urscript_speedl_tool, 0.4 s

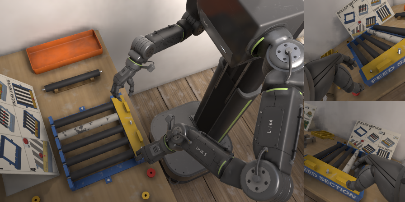R -39 979 555, 10 90 -41, -91 -9 -41, 32, tips 13 18 104, 20 63 105, 5 63 105, -8 34 55, -18 33 50. L 53 1000 333, -7 99 15, 91 0 41, 48, tips 12 -9 104, 20 -70 105, 5 -70 105, -8 -35 53, -18 -34 47. Base. Camera 1905, 6 88 48, 100 -7 0

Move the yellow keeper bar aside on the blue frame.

speedl(in_tool([0.000, -0.002, 0.078, 0.09, -0.03, 0.07]), a=5) # right
rq_move(127) # right
set_thumb([0.000, 0.000, 0.000]) # right
set_index([0.000, 0.002, -0.001]) # right
set_middle([0.000, 0.000, 0.000]) # right
set_ring([0.000, 0.000, 0.000]) # right
set_little([0.000, 0.000, 0.000]) # right
speedl(in_tool([0.133, 0.008, 0.059, -0.01, 0.46, -0.01]), a=5) # left
rq_move(101) # left
set_thumb([0.000, 0.000, 0.000]) # left
set_index([0.000, 0.000, 0.000]) # left
set_middle([0.000, 0.000, 0.000]) # left
set_ring([0.000, 0.001, 0.003]) # left
set_little([-0.002, 0.000, 0.006]) # left
set_base([0.000, 0.000, 0.000])
